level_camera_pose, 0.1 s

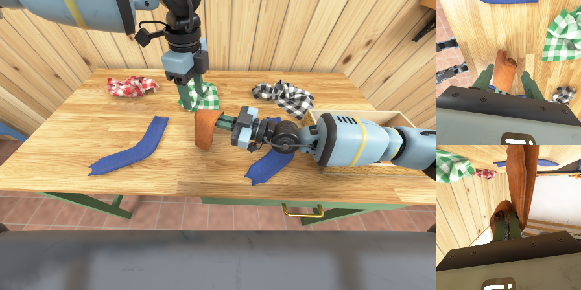R -15 312 313, -94 3 35, -34 21 -92, 7. L -66 247 333, 0 100 0, 36 0 93, 60. Base. Head 0 55. Camera 1244, 0 82 57, 100 0 0
R496578328406503535466521408007 L483562333500600500536500593060 B500500500 E500500

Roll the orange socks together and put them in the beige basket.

R496578328406503535465490407006
